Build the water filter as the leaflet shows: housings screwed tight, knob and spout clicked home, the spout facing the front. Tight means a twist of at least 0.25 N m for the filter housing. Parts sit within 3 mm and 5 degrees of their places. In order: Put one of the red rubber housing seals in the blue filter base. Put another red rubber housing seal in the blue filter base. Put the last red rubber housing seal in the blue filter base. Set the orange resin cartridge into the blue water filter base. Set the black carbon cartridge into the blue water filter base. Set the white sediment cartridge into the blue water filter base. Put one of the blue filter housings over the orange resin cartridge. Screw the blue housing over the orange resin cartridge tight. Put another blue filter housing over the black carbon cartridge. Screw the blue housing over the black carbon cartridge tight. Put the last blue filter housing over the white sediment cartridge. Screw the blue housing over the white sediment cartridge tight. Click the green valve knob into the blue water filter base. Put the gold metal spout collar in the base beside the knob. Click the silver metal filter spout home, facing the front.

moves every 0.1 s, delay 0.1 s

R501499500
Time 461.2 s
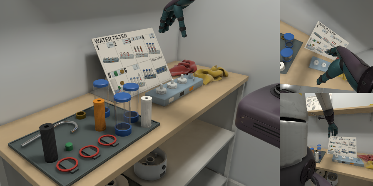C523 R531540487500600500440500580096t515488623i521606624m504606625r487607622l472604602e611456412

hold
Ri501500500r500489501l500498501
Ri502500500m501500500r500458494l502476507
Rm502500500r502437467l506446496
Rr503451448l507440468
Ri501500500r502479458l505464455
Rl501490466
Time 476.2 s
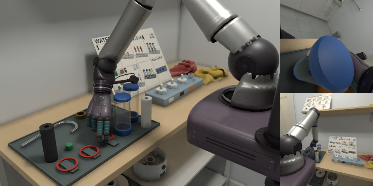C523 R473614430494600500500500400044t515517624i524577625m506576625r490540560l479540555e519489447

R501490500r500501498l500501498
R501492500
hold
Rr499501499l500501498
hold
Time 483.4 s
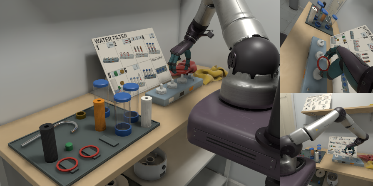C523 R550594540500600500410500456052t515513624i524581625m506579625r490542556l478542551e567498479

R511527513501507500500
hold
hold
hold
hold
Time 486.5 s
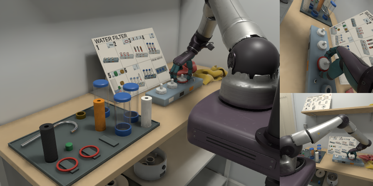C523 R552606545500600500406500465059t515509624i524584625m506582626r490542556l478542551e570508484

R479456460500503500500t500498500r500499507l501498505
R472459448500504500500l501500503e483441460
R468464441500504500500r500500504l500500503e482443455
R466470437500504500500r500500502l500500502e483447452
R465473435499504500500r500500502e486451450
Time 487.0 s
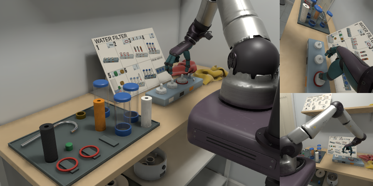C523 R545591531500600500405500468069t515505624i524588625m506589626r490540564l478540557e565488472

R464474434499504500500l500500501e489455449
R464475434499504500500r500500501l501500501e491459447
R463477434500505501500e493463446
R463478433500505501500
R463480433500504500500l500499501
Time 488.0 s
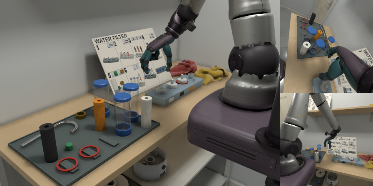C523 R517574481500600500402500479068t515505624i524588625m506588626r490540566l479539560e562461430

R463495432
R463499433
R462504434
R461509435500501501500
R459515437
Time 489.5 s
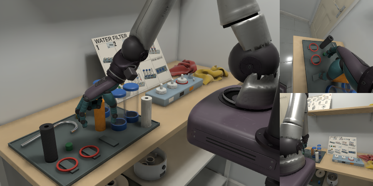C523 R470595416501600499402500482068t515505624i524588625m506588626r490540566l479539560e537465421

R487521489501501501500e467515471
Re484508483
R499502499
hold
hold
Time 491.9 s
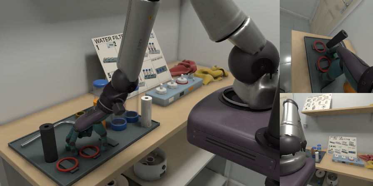C523 R464614411500600500401500483068t515505624i524588625m506588626r490540566l479539560e513479404

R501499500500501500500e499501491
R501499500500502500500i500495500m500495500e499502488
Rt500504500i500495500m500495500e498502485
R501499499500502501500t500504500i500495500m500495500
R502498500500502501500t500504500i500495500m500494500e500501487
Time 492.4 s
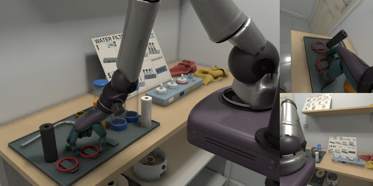C523 R464614411500600500401500485056t515510624i524581625m506581626r490540566l479539560e512479401

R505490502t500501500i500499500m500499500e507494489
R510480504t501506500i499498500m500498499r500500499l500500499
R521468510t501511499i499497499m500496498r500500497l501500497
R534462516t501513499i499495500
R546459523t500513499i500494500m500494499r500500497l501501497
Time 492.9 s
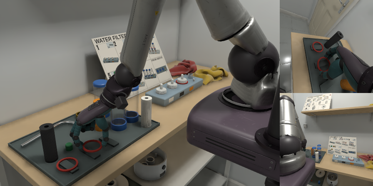C523 R467608412499600500401499486053t515512624i523580625m506579625r490540564l479539558e516476398

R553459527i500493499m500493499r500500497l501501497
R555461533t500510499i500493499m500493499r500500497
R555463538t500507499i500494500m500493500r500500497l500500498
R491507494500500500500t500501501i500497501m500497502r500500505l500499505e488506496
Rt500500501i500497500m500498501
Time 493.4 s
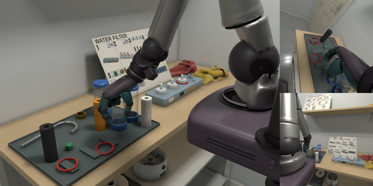C523 R486593424499600500401499486027t515527623i523570625m506569624r490540560l479540554e538463406

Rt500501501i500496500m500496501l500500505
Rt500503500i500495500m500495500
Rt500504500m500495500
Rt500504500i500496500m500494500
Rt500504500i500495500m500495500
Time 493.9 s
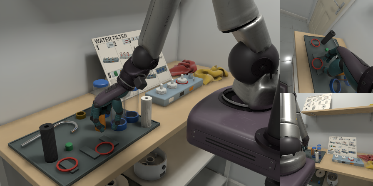C523 R478599418499600500401499486019t515530624i523564625m506563625r490540566l479539560e530466403

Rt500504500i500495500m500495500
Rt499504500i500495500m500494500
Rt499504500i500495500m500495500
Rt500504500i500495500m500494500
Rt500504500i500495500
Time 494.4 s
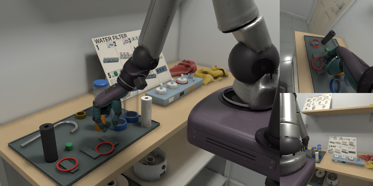C523 R478599418499600500401499486005t515536624i523556626m506554626r490540566l479539560e530467403

R502501500t500496500i500505500m500508500
R503509499500501500500t500495500
R505517498
R506524497500502500500m500502500
R507526496500502500500
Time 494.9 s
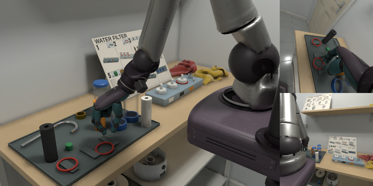C523 R479602418499600500401499487013t515533624i523560626m506561626r490540566l479539560e528468403

R507526497500502500500
R506523497500502500500
R504515498
R503508499
hold
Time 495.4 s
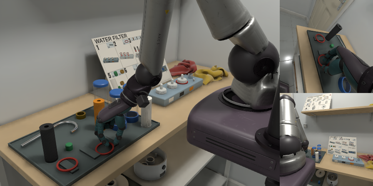C523 R480611417500600500401500489013t515533624i523560626m506561626r490540566l479539560e517475399

hold
hold
R501503501
R502507501e491508493
R502510501e487512489
R502510501e486514487
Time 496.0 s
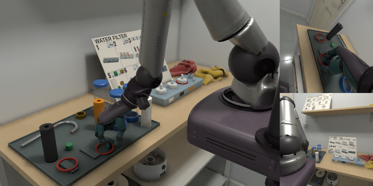C523 R480613417499600500401499490013t515533624i523560626m506561626r490540566l479539560e515477399

R502507500e489510490
R502504501501500500500e494506494
hold
hold
hold
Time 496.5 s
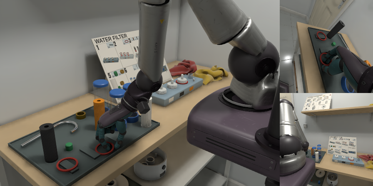C523 R481615417500600500401500490013t515533624i523560626m506561626r490540566l479539560e512481395

Rt500505500i500494500m500494500
hold
Rt500505500i500493500m500494500
Rt500500499i500493499m500494499
Rt500504499i500497499m500498499l500500499
Rt501510497i499497498m500497498r500500498l500500498
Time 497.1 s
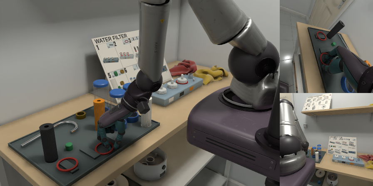C523 R481615417500600501401500490004t515535625i524554626m507555626r490540566l479539560e512480395

Rt502515495i499497498m499496497r500500497l501500497
Rr500500497
Rt501512496i499494498m499494497r500500497l501500497
R501498500r500500497
R501493501r500500497l500500498
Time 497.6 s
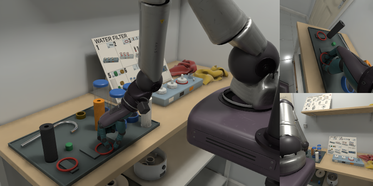C523 R481615417500600501401500490002t515537624i524554625m506555625r490540562l479539556e512481395

R502488504r500500497l500500498
R503487510
R505490516r500501498l500501498
R506494521
R506498523499500500500
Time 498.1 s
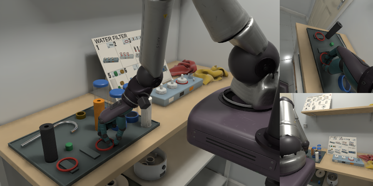C523 R481612419500600501401500490002t515537624i524554625m506555625r491540558l479540553e515478397

R506502521r499501499l500501499
R506506517
R504506511
Rr500501499l500501499
R502502502
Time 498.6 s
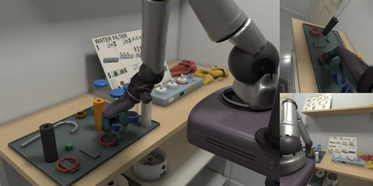C523 R483613427500600500401500490002t515537624i524554625m506555625r490541557l478541552e513479403

hold
hold
hold
Rt501506499i499497499m500497499
R501499500500499500500t500499500i500499500m500499500
R501496500t500498500i500502500m500502500
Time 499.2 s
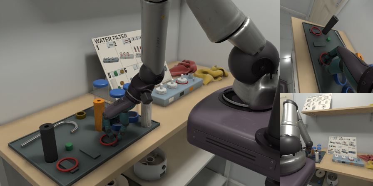C523 R483613427500600500401500490003t515537624i524554625m506555626r490542556l478542551e512480403

R500493500500498500500t500496500i500505500m500504500
R494492500500496500500t500491499i501514500m500512499r500499502l500499501
R489493499500492500500t500479500i500522500m500523500r500497503l501498505
R484496499500489500500t500473500i500525500m500528500r500499506l500499503
R484498499500488500500t500480500i499520500r500500504l501499505
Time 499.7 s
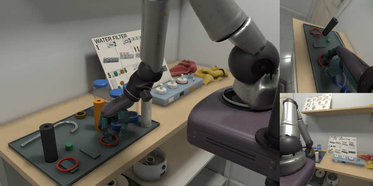C523 R481612427500600500401500486028t515525624i525568626m506569625r490541558l478541553e514478404

R488499500500491500500r500499503l500499504
Rr500500502
Rr500500502l500500502
Rr500500502
Rr500500502l501500501
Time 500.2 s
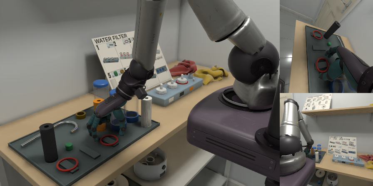C523 R477611427500600500403500475068t514505624i524588626m506588625r490540563l478539558e513479405

hold
R501500500r500501501
R502504500
R502507500
R502510500
R502510500
R502508500
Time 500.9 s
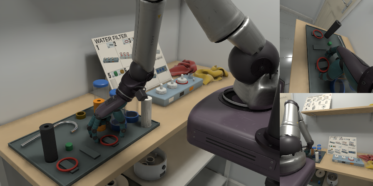C523 R477613427500600500403500475068t514505624i524588626m506588625r490540566l479539559e512480405

hold
hold
hold
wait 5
Rt501506500i500496500m500495500
hold
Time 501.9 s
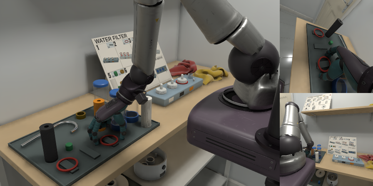C523 R477615427500600500403500475068t514505624i524588626m506589625r490540566l479539559e510482406

Rt500505500m500495500
Rt500505500i500496500m500495500
Ri500496500m500495500
Rt500504500i500495500m500495500
Rt500499500i500501500m500495500
Rm500495500
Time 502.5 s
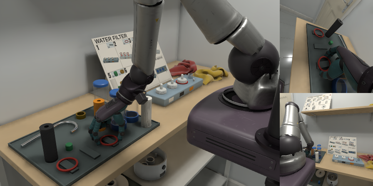C523 R477615427500600500403500475055t515512624i524582626m506582625r490540566l479539559e510482406

Rt500503500i500498500m500499500
Rt500509499i500495499m500498499r500500499l500500499
Rt501514499i499493499m500496499r500500497l500500497
Rm500495499
R501500500i499493500m500493499r500500497l501500497
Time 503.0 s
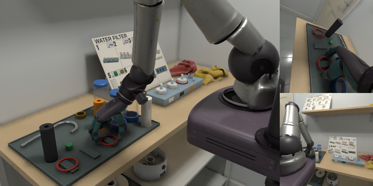C523 R477615427500600500403500475053t515513624i524581625m506581625r490540564l479539558e510482406

Rr500500497
Rl501501498
R504495500m500494499r500500497l500500498
R507485500
R518474501r500501497l500500498
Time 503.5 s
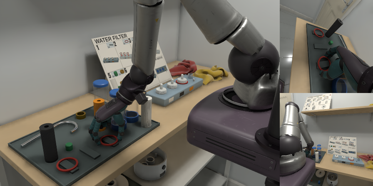C523 R477615426500600500403500475053t515513624i524581626m506580625r490540560l479540554e510482406

R531465501
R547461501
R557459502t500512499r499501499l500501499
R563459504500501500500
R566460508500502500500
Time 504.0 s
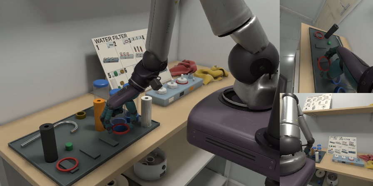C523 R489603427500600500403500475053t515513624i524581626m506580625r490541557l479540552e524470406

R566463516500503500500r500501499l500501499
R564467526500503500500
R558473539500504500500
R552479551500505499500
R544486560500506499500
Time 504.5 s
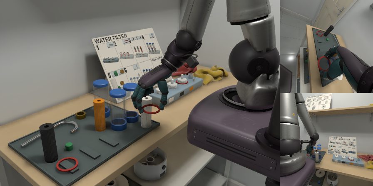C523 R513589434499600500402499478053t515513624i524581626m506580625r490542556l478542551e551459408

R538492568500506498500e472510528
R532497572500506499500e458517539
R528500574500505499500e454523548
R524502575500504499500
R522503575500503500500
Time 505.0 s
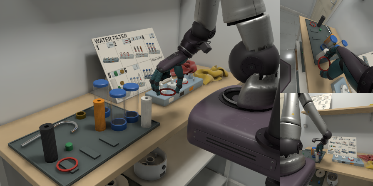C523 R527585460499600500401499486053t515513624i524581626m506580625r490542556l478542551e544462418

R520505575500503500500
R518506575e481534558
R516507575500502500500e486536557
R515508576e491537555
R515509575500502500500e498538554
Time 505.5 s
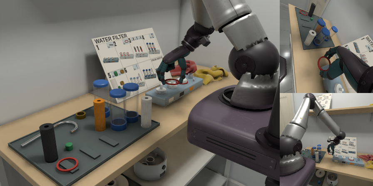C523 R534587489500600500401500489053t515513624i524581626m506580625r490542556l478542551e533474440

R515511575e503540553
R514515572e506542552
R512523569501501500500e509545550
R509530557e509544544
R505535541e508539535
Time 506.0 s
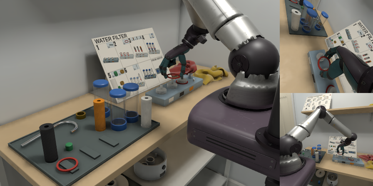C523 R538592518500600499400500491053t515513624i524581626m506580625r490542556l478542551e533490461

R502531524e505529524
Re502517513
hold
R500503500
hold
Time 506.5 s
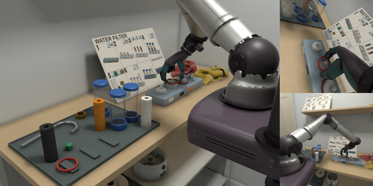C523 R539602529500600500400500491053t515513624i524581626m506580625r490542556l478542551e535501471

R500500499
hold
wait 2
R500498498
hold
hold
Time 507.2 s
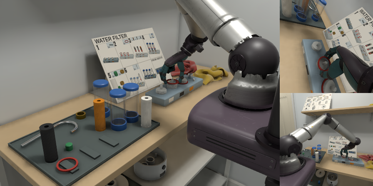C523 R539602529500600500400500491053t515513624i524581626m506580625r490542556l478542551e535501471

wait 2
R500502499
R500506499
R500509499
R500510499
R500509499
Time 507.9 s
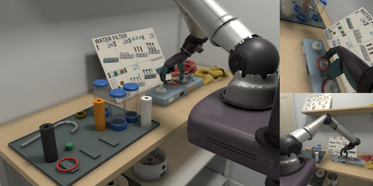C523 R539604529500600500400500491053t515513624i524581626m506580625r490542556l478542551e535501471

R500508499
hold
hold
hold
hold
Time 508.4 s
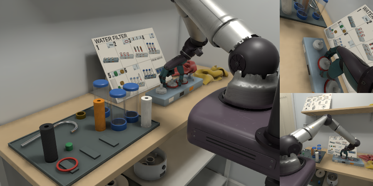C523 R539607529500600500400500491053t515513624i524581626m506580625r490542556l478542551e535503472

R501500499500501500500t501509499i500495499m500496499
R501499499500502500500t500503500i500498500m500499500
R501498499t500499500i500501500m500501500
R500495498t500497500i500503500m500503500
R497483494500502500500t500495500i500505500m500505500
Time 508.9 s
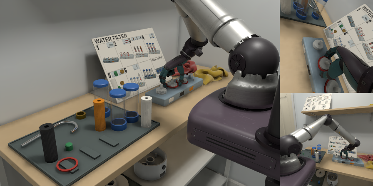C523 R539607529500600500400500493055t515511624i524582626m506582625r490542556l478542551e535503472

R492471487500505500500t500493500i500507500m500507500r500500503l500498504e492477480
R483462474500510500500t500495500i500504500m500505500r500499504l500499503e486463465
R474459461500515500500r500498507l501498505e482454450
R467461450500518500500r500500504l500500503e482449439
R463464444500520500500r500500503l500500503e485448430
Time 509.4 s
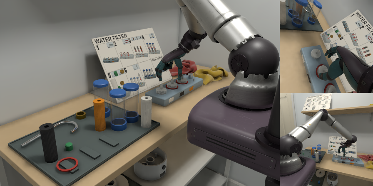C523 R534595521500600500400500504069t515505624i524588626m506588625r490541562l478540556e532493463

R462467441500522500500r500500502l500500502e491450424
R461469440500522501500t500501500r500500502e499452420
R462469439500523501500r500500502l501500501e510454417
R462470439500522500500l501500501
R461471439499523500500r500499501
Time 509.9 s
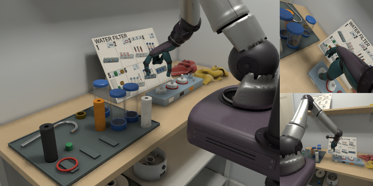C523 R519583499500600501405499533068t515505624i524588626m506589625r490541565l479540558e529473434

R461474439499522500500l500499501
R462478441500522500500
R463482443500521500500
R467487449500519500500
R471490457500517501500
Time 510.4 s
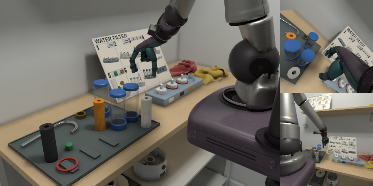C523 R504574475501600500419501559068t515505624i524588626m506589625r490540566l478539560e547460406

R474493463500514501500e514498471
R476495466500513501500e497504463
R474497463500514501500e481512445
R472498458500516501500e469523425
R468499452501518501500e464536409
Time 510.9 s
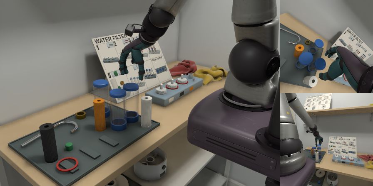C523 R494572461500600500432501574068t515505624i524588626m506589625r490540566l478539560e553459393

R463502446501520501500e466551398
R461506441500522501500e471565396
R459511439500523501500e476579400
R460516439500524500500
R460520440500524500500
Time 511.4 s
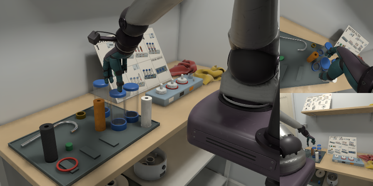C523 R480574439500600500454500589068t515505624i524588626m506589625r490540566l478539560e540478355

R460523440500523500500
R460525440499523501500
R461527440499522501500
R462530442499522501500
R463534444500521500500e486558487
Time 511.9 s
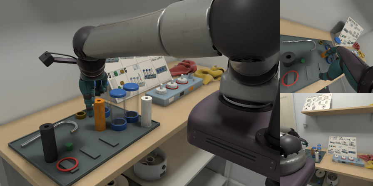C523 R464583416500600500484499599068t515505624i524588626m506589625r490540566l478539560e536510331

R466540448500520500500e483554493
R470546456499517500500e482548498
R479548468499513500500e484539501
R487544481e487532502
R494530490499504500500e492518502
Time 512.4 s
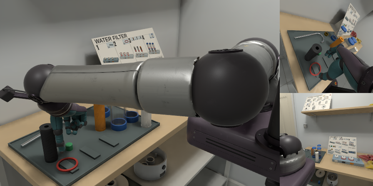C523 R452599397500600501507499600068t515505624i524588626m506589625r490540566l478539560e530530328

Re496510501
hold
R501501500
hold
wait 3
R501499502
